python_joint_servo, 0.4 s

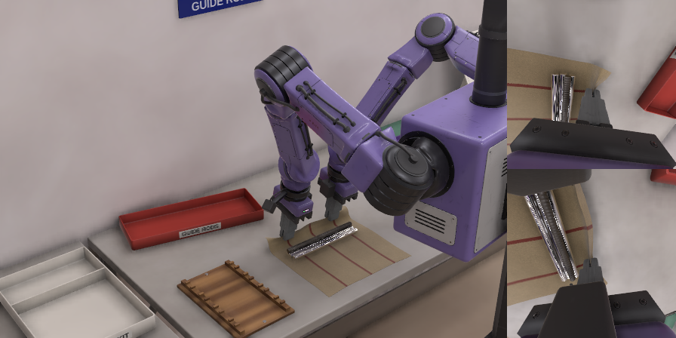R joints 107 13 46 105 -81 -57 25, 457 -51 836, 20 -3 -98, 97 -13 20, 2. L joints 120 4 27 106 -72 -30 -6, 479 90 835, 20 -3 -98, 97 -14 21, 2. Torso joints 780. Base. Camera -582 1209 1815, 64 -61 -46, -70 -72 -2
right.servo_j([1.874, 0.223, 0.801, 1.832, -1.412, -0.999, 0.441])
right.gripper.move(0.002)
left.servo_j([2.098, 0.062, 0.477, 1.843, -1.259, -0.520, -0.101])
left.gripper.move(0.002)
torso.move(0.780)
base.move(0.000, 0.000, 0.000)

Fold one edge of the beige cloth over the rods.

right.servo_j([1.858, 0.246, 0.843, 1.963, -1.654, -1.148, 0.744])
right.gripper.move(0.005)
left.servo_j([2.185, -0.004, 0.427, 2.010, -1.852, -0.467, 0.533])
left.gripper.move(0.005)
torso.move(0.781)
